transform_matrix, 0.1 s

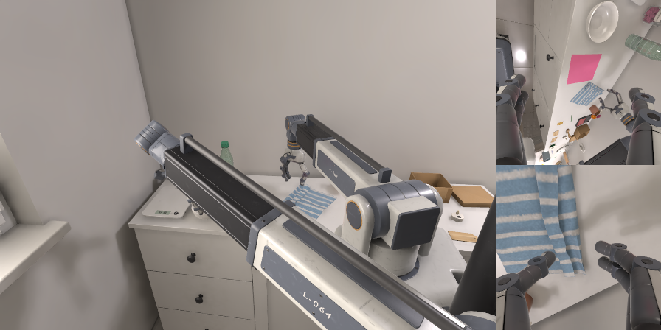R 264 -693 869, -1 -1 -100, 84 -54 0, 52, tips 0 -38 146, 12 29 147, -12 33 147. L 521 -327 1039, -21 -52 -83, 23 -85 47, 126, tips 0 75 145, 12 -74 147, -12 -74 147. Camera 242 363 1478, 18 -87 -46, -98 -18 -5
right matrix: 0.544 0.839 -0.005 0.264 0.839 -0.544 -0.008 -0.693 -0.009 0.000 -1.000 0.869; gripper: 0.052; thumb: 0.000 -0.038 0.146; index: 0.012 0.029 0.147; middle: -0.012 0.033 0.147
left matrix: 0.952 0.228 -0.206 0.521 0.092 -0.851 -0.516 -0.327 -0.293 0.472 -0.831 1.039; gripper: 0.126; thumb: 0.000 0.075 0.145; index: 0.012 -0.074 0.147; middle: -0.012 -0.074 0.147

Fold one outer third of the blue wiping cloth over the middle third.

right matrix: 0.437 0.899 -0.004 0.263 0.899 -0.437 -0.007 -0.692 -0.008 0.000 -1.000 0.866; gripper: 0.044; thumb: 0.000 -0.033 0.146; index: 0.012 0.024 0.147; middle: -0.012 0.028 0.147
